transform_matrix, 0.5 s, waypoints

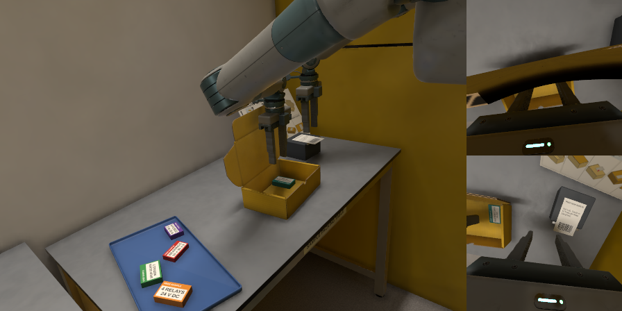R 640 -260 162, 0 0 -100, 23 -97 0, 61. L 603 -30 126, 0 0 -100, 17 -99 0, 57. Base. Camera -135 725 584, 74 -56 -38, -64 -76 -12
right matrix: 0.974 0.227 0.002 0.640 0.227 -0.974 -0.004 -0.260 0.001 0.005 -1.000 0.162; gripper: 0.061
left matrix: 0.986 0.169 0.003 0.603 0.169 -0.986 0.001 -0.030 0.003 0.000 -1.000 0.126; gripper: 0.057
base: 0.000 0.000 0.000

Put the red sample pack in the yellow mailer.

right matrix: 0.974 0.227 0.002 0.641 0.227 -0.974 -0.005 -0.260 0.001 0.005 -1.000 0.162
left matrix: 0.970 -0.245 -0.008 0.544 -0.245 -0.970 0.004 0.141 -0.009 -0.002 -1.000 0.130
